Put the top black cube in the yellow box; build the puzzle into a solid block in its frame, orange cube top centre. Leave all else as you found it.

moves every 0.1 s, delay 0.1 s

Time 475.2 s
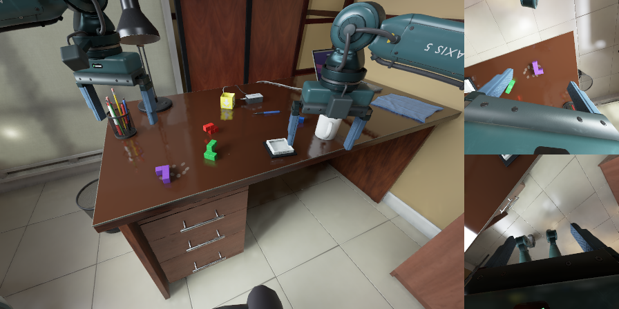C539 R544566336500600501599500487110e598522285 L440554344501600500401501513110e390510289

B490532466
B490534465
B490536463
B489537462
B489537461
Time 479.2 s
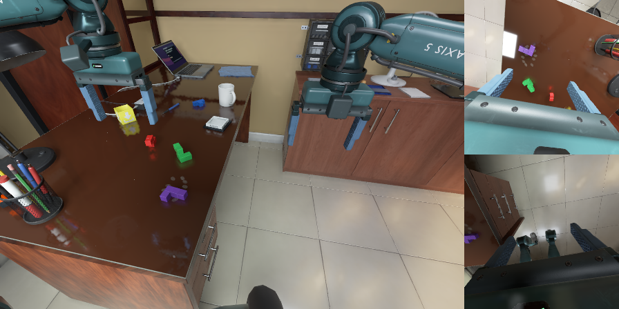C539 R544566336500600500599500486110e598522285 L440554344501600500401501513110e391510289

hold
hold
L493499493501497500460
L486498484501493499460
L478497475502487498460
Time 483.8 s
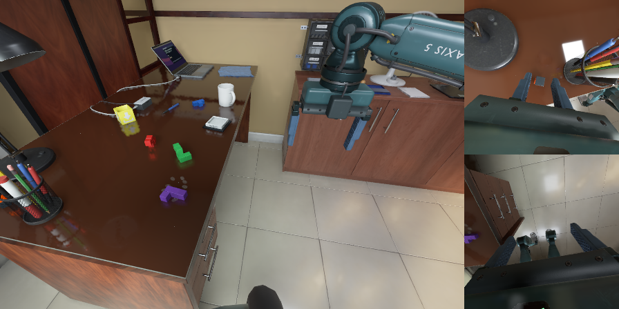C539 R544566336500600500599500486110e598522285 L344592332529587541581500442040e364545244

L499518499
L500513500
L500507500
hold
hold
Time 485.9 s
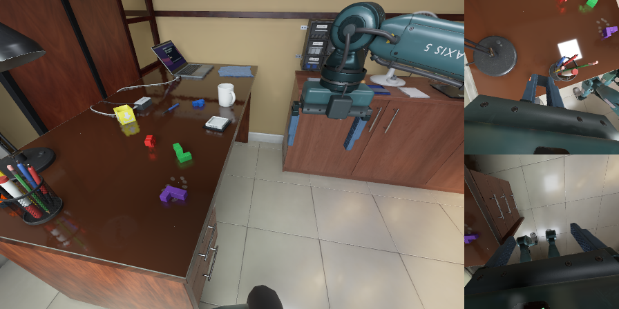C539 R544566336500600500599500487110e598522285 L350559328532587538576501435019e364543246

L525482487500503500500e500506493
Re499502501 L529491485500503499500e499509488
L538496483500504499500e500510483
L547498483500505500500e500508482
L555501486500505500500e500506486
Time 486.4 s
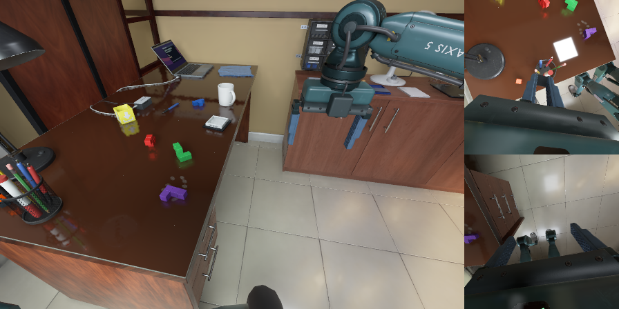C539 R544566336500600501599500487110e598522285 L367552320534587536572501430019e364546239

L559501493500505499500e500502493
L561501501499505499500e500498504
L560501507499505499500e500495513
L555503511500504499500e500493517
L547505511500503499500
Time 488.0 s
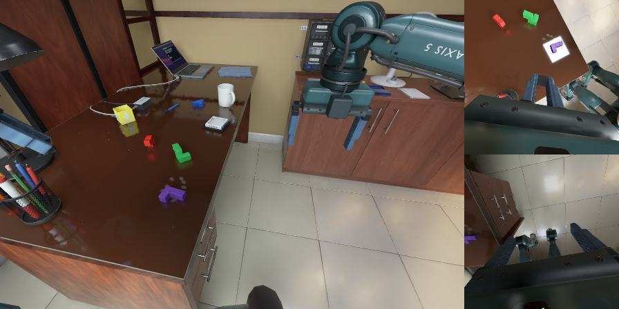C539 R544566336500600501599500486110e599522287 L410556323539587532563500423019e365544246

B523473510
B526469512
B528467513
B529466513
B528466513
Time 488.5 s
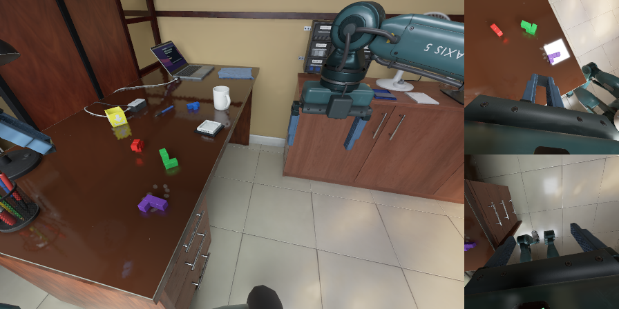C539 R544566336500600501599500486110e600522287 L410556323538587532563500423019e366544246

B526469513
B524472511
B520477509
B515483507
B509489505
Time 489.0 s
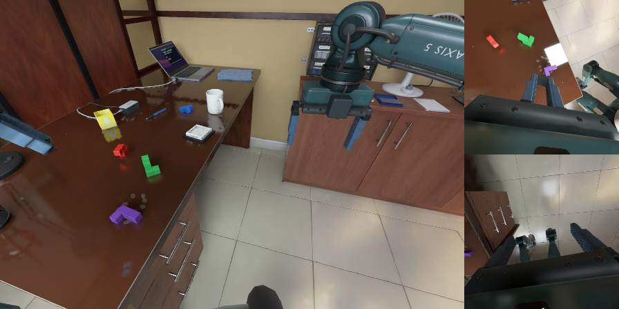C539 R544566336500600500599500487110e598522286 L410556323538587532563500423019e364544245

B504495502
B504498501
B511497503
B520494505
B528491507
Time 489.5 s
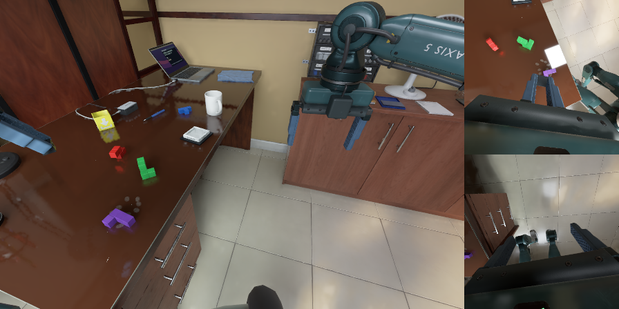C539 R544566336500600501599500487110e599522287 L410556323538587532563500423019e364544246

B536489510
B543487512
B549485514
B554483515
B558482516
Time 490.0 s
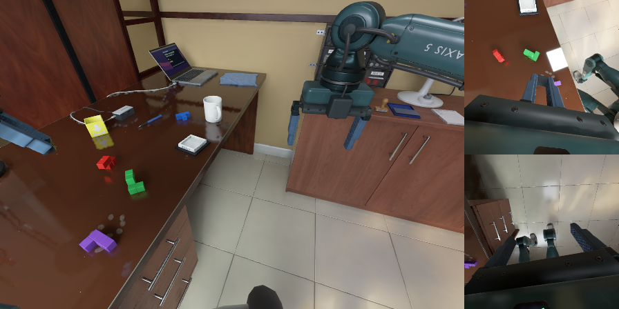C539 R544566336500600501599500486110e599522289 L410556323538587532563500423019e365544247

B563481517
B566480518
B568480519
B568480519
B567480518
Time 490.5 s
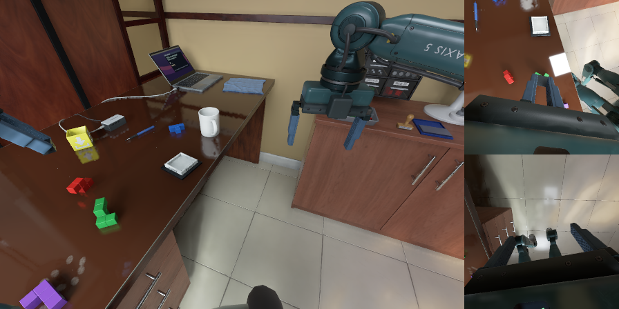C539 R544566336500600500599500486110e599522290 L410556323538587532563500423019e365544248

B566480518
B564480518
B561481517
B557483516
B553485514
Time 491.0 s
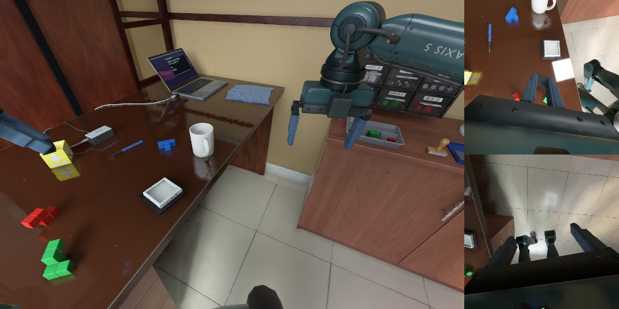C539 R544566336500600500599500487110e599522289 L410556323538587532563500423019e365544247

B547486513
B540488511
B532490509
B524492507
B516495504
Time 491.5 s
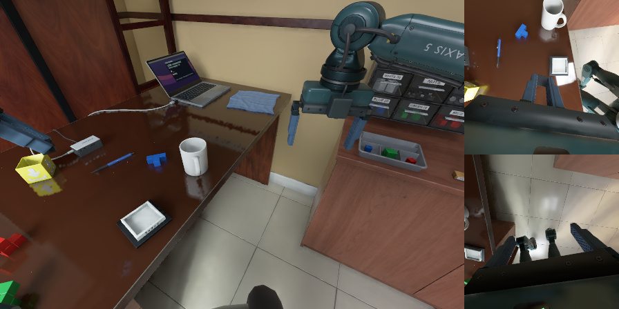C539 R544566336500600500599500487110e598522286 L410556323538587532563500423019e364544246

B508497502
hold
hold
hold
hold
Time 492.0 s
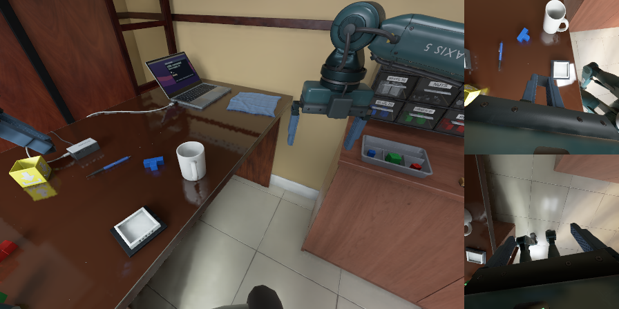C539 R544566336500600500599500487110e598522285 L410556323538587532563500423019e364544245

hold
L499501501
L491504505500497500500
L482509511500492500500
L472514517500487500500
L465517522500482500500
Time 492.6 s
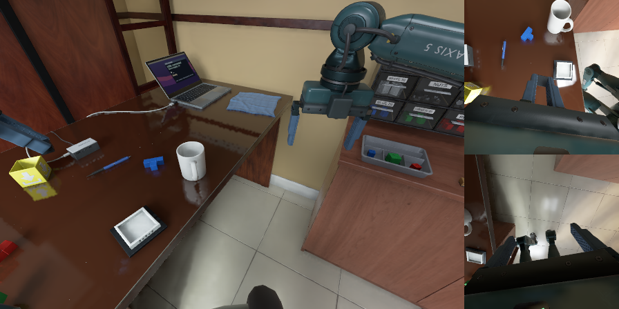C539 R544566336500600501599500487110e598522285 L405558326536587534569500428019e364544244

L461519524500479500500
L459520525501476500500
L459520524501474501500
L460519523500474501500
L461518524500474500500
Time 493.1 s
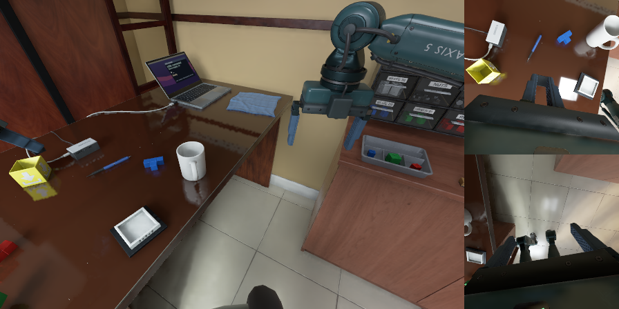C539 R544566336500600501599500487110e598522285 L384569338519587546593500462019e364544243

L461518524501474500500
L461519523501474501500
L460519522500474501500
L459520523500474500500
L459521523501476500500
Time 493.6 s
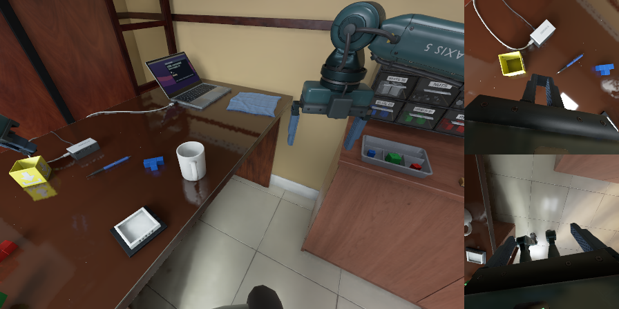C539 R544566336500600501599500486110e598522285 L362579350495587549600500509019e364542251

L463521521501479500500
L468521518501483501500
L477518514500488501500
L487514508500493500500
L495508504
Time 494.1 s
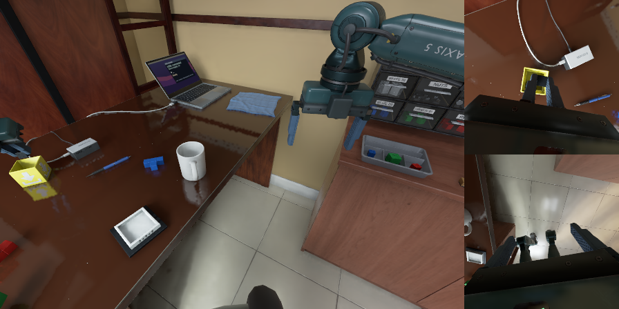C539 R544566336500600501599500487110e598522285 L345589359480587546592500539019e366543260

hold
L500500500
hold
L500500500
L498502500499499500500
L495507500
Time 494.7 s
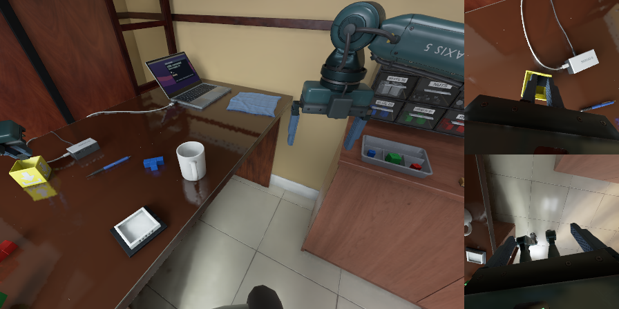C539 R544566336500600501599500486110e598522285 L344591360480587545591500541019e366543261

L496515499499499500500
L499522500
L501525500
L500525500
L500520500
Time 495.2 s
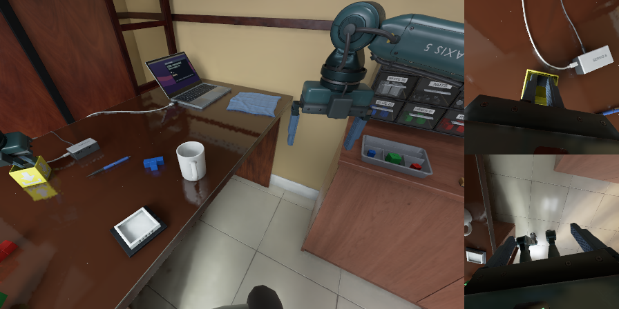C539 R544566336500600500599500487110e598522285 L343602360479587544591500542019e367544262

L500513500
L500510500
L500509500
hold
L500501500
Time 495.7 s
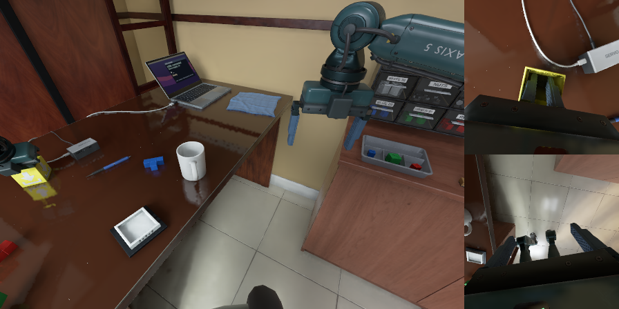C539 R544566336500600500599500487110e598522285 L343608360479587544591501542019e367545263

hold
hold
L500500500500500500510
L500500500500500500503
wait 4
L500488500
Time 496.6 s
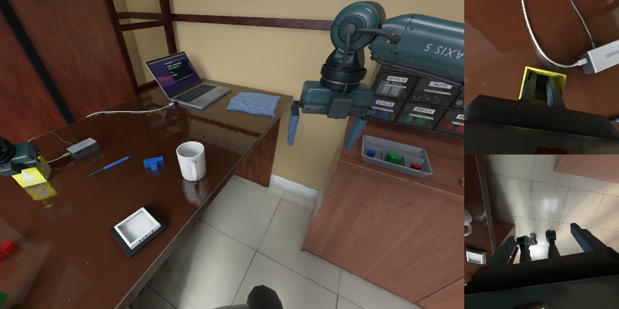C539 R544566336500600500599500487110e598522285 L343608360479587544591501542022e367545263

L500474500
L500462500
L502459500500501500500
L511466502499506501500
L523477504499510503539
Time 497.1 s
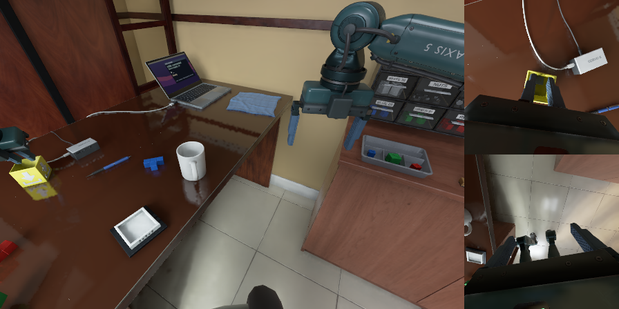C539 R544566336500600500599500486110e598522285 L344591360480587545591500540022e367543261

L535487506498515505500
L542493506497518505500
L545497507497520505500
L545499507496521505500
L543500506495522505500
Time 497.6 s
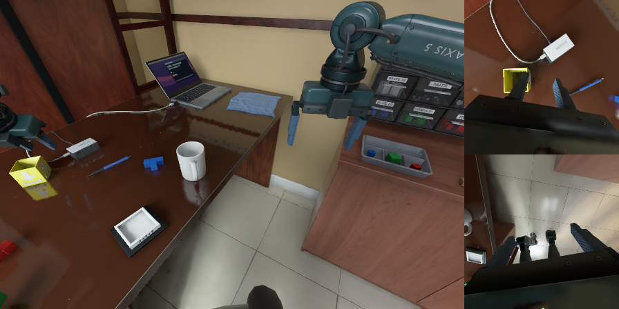C539 R544566336500600500599500487110e598522285 L364586363486588546599510510058e367543264

L542501505495523505500
Re500500500 L541501505495523505500e506496515
L541500505494522505500
L540499504493522505500
L539501504493522505500
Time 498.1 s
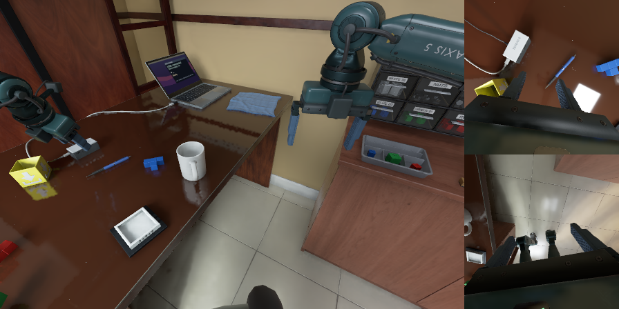C539 R544566336500600500599500487110e598522285 L387586366496591540593518468061e371541273

L539501504492522504500
L539501504491522504500
L540501504491522504500
L540501503491521504500
L541502503491521504500
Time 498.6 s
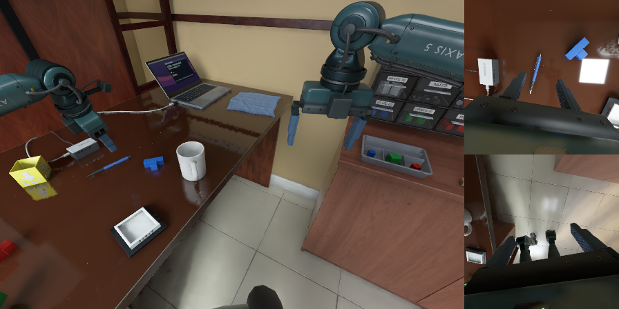C539 R544566336500600501599500487110e598522285 L408587368502597525570517430061e380540287

L540505504490520504500e527495530
L540512503490519503500e529497530
L537518503491517503500
L528525502491515503500
L519528501493512502500
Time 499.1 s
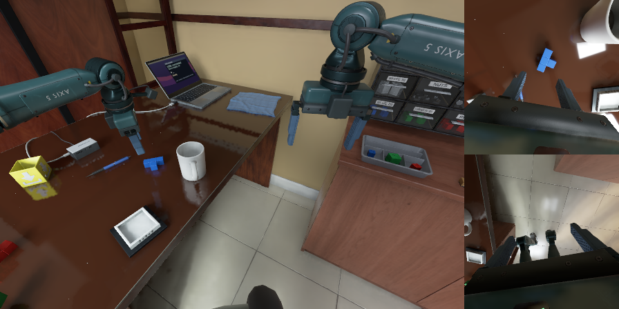C539 R544566336500600501599500487110e598522285 L429593370501600507540506409061e394541302

L509526500495508501500
L503519500497505501500
L500510500
hold
hold
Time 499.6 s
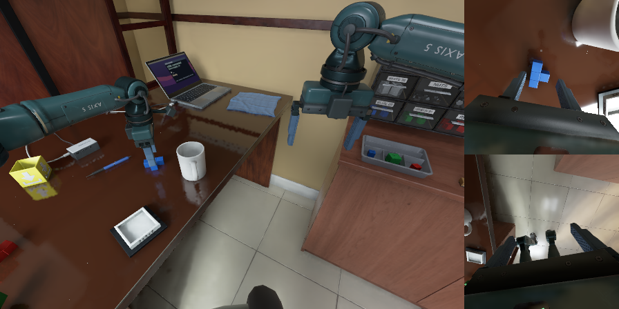C539 R544566336500600500599500487110e598522285 L432603370500600500530500405061e398544304

hold
L499506501500499499500
L498513501500498499490
L498515501
L499512501
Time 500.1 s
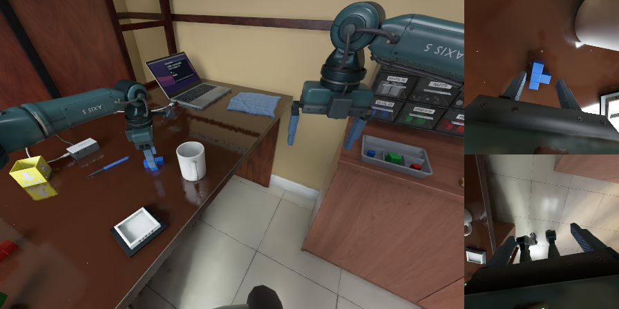C539 R544566336500600500599500487110e598522285 L432606371501600500531499405052e398546304

L500507500
hold
L500500500
L500500500500500500460
L500500500500500500460
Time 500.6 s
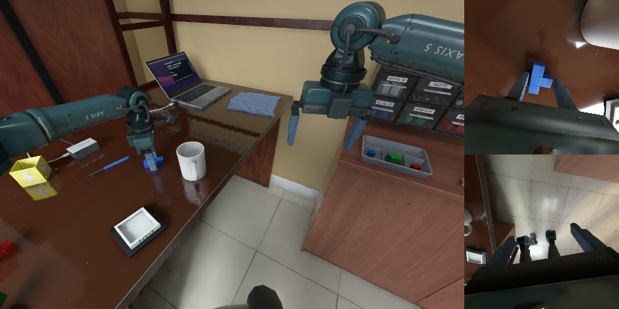C539 R544566336500600500599500486110e598522285 L432609371501600500531500405051e398546304

L500500500500500500460
L500500500500500500460
hold
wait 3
L500489499500502500500
L501478496500505500500
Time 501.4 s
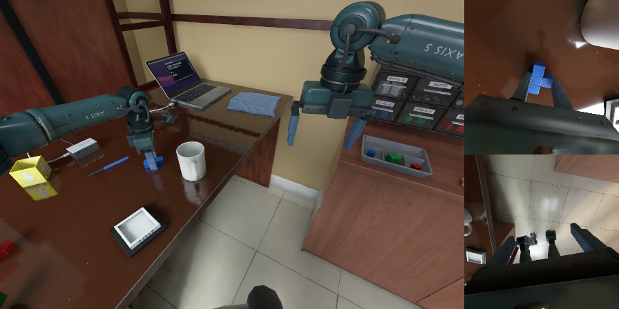C539 R544566336500600500599500487110e598522285 L432608371501600500531500405040e398546304

L502474490500508500500
L503477482500511500500
L504482473500515500500
L506486465500518500500
L507491457499522500500
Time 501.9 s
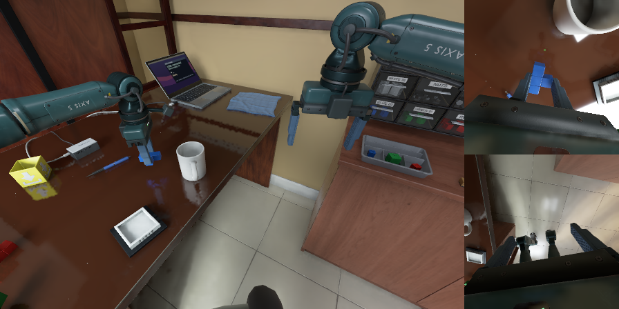C539 R544566336500600500599500487110e598522285 L434597361500600501511501401040e390542298

L508495453499526500500
L508498451499527500500
L508500450500527500500e482497479
L508502450500527500500
L509503450499526500500
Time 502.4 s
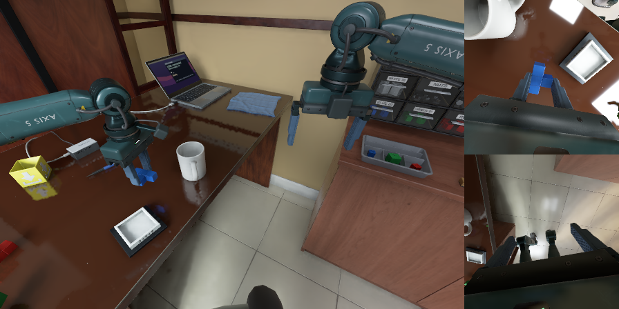C539 R544566336500600500599500486110e598522285 L438595336500600501464501407040e380541287

L508506454499522500500
L507509460499517500500
L505512472499512500500
L503513484499507500500
L502509493
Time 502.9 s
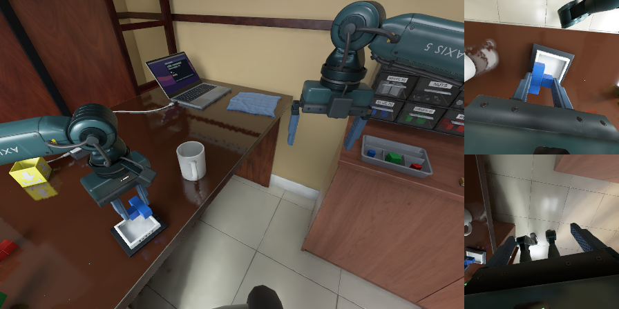C539 R544566336500600500599500486110e598522285 L442599316500600500436500423040e375543281

hold
hold
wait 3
L501502501
L501504501
L500505500
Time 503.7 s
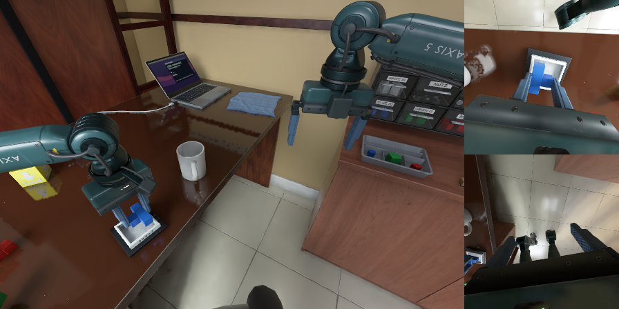C539 R544566336500600500599500487110e598522285 L442601315500600500435500424040e376543282

L500505500500499499500
L500505500
L500505500500500500500
L500505500
L500505500
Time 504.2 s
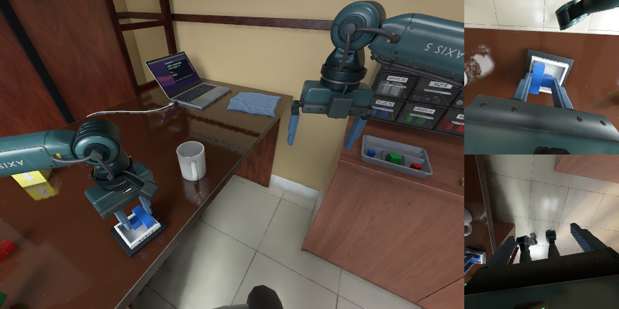C539 R544566336500600500599500487110e598522285 L442604315501600500436500423040e376544281

L500505500
L501503501
hold
hold
hold
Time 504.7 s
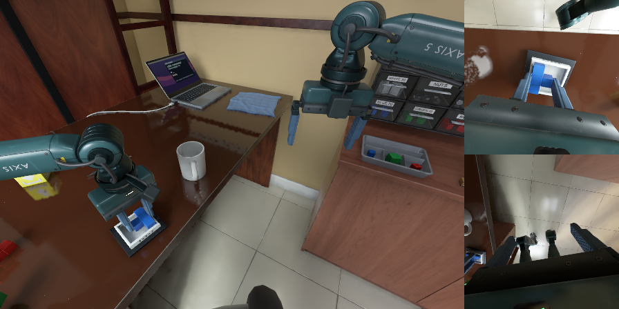C539 R544566336500600500599500486110e598522285 L442605316500600500436500423040e376545282

L500500500500500500510
L500500500500500500506
hold
hold
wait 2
L499489500
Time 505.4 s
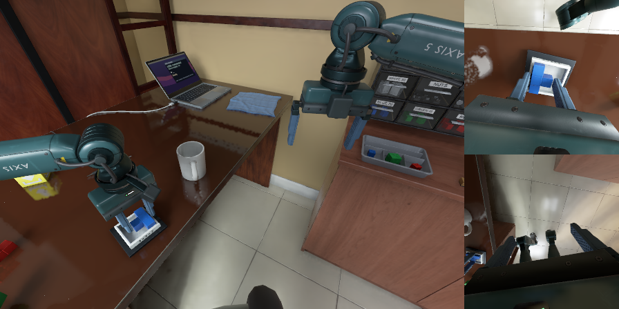C539 R544566336500600500599500487110e598522285 L442605316500600500436500423046e376545282

L496479499500499500515
L487476496500497500500
L476480493500495500500
L463485490500493500500
L452491486500492500500
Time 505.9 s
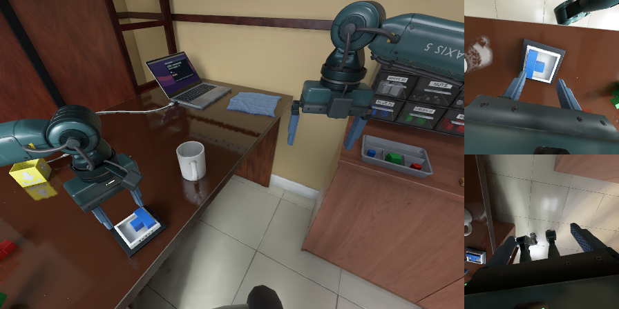C539 R544566336500600500599500487110e598522285 L432595313501600500441500419061e370542271

L445496484500490500500
L440499482499488501500
L439500482499487501500
Re500499500 L439500483500487500500e497504442
L439500483500488500500e501507448
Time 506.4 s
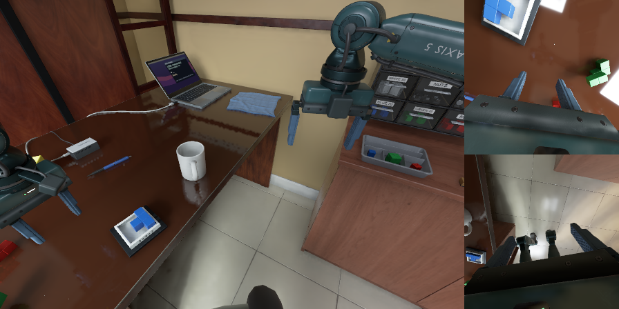C539 R544566336500600500599500486110e598522285 L401594303501600500460500408061e363543239

L439501483500488501500
L443503483500490501500
L448505485500492501500
L463508489500494501500
L478509494
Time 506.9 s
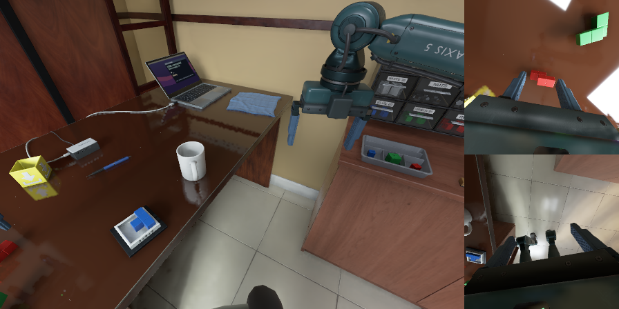C539 R544566336500600500599500487110e598522285 L373596295501600500476501403061e366544220

L491506498
hold
L500500500
hold
L500501500e500503500
L500506499500499500500e501505499
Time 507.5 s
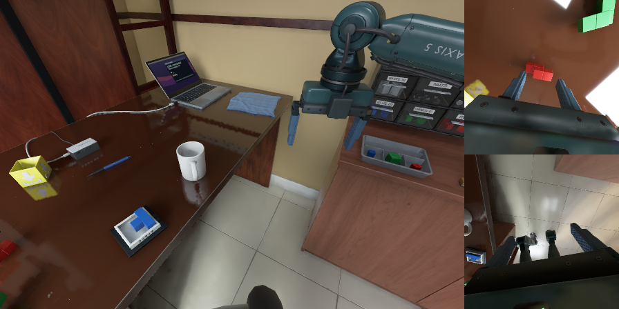C539 R544566336500600501599500486110e598522285 L371598294500600500477500403061e366544219

L501511498500499499490e500501498
L501513499e501499498
L501513499
L500509500
L500509499
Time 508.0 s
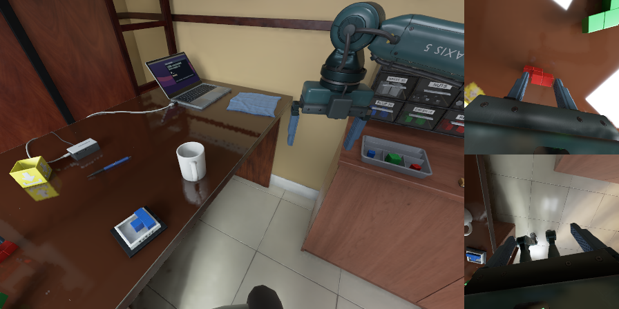C539 R544566336500600500599500487110e598523285 L371604293501600500477500403051e366545219

hold
hold
hold
L500500501500500500460
L500500500500500500460
L500500500500500500460
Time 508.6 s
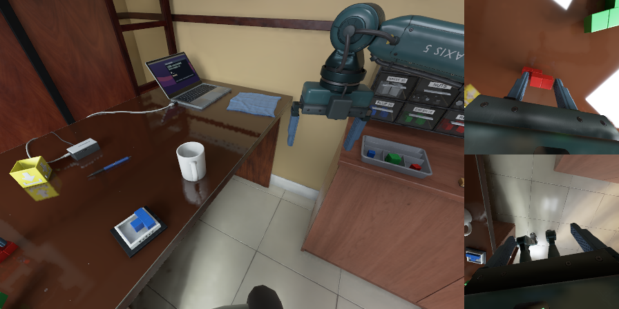C539 R544566336500600500599500487110e598522285 L371605293501600500477500403043e366545219

L500500500500500500460
hold
hold
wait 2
L501491500500496500500
L502481501500492500500
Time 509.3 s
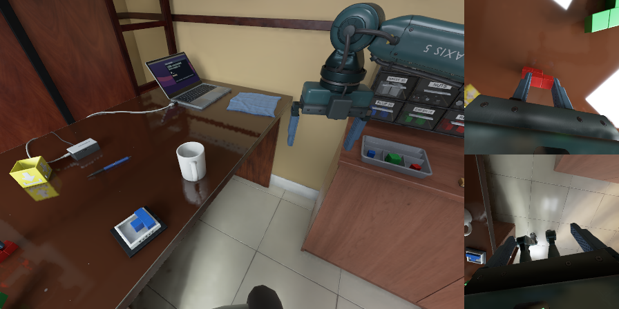C539 R544566336500600500599500486110e598522285 L371604293501600500480501402040e366545219

L508477503500486500500
L514477505500480500500
L521481508500474500500e497501511
L527486510500470500500e496502516
L530491511499469499500e496501520
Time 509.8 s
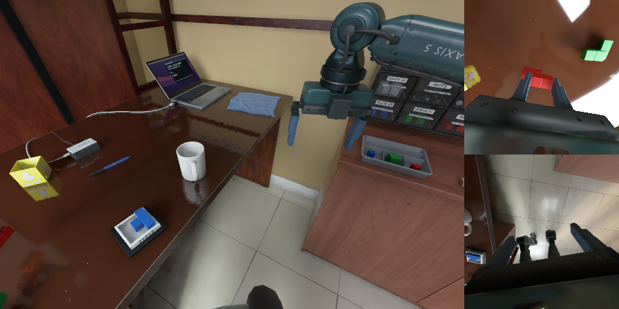C539 R544566336500600500599500486110e598522285 L380593297500600501519501402040e365544223

L529494511499468499500e496499520
L528497510500467500500e497498520
L528499510500466500500e497499519
L528500510500466500500
L527500510500466500500
